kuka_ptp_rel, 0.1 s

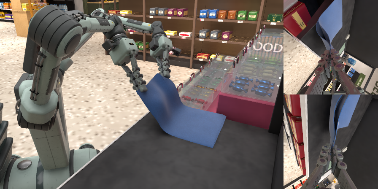R joints 160 34 -120 121 111 -115 23, 398 -265 1067, 24 -70 -68, 51 -50 70, 2. L joints 132 19 -119 84 6 50 54, 516 -158 1064, -15 -85 -50, 50 -50 70, 2. Torso joints 233. Camera 243 -920 1350, 21 89 -41, 97 -24 -1

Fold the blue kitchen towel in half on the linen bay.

R: PTP_REL {A1 0.75, A2 0.35, A3 -1.13, A4 -2.99, A5 0.45, A6 0.03, A7 -3.67}
R: GRIP(0.3)
L: PTP_REL {A1 0.26, A2 -2.85, A3 -0.49, A4 -5.10, A5 0.33, A6 4.50, A7 2.80}
L: GRIP(0.2)
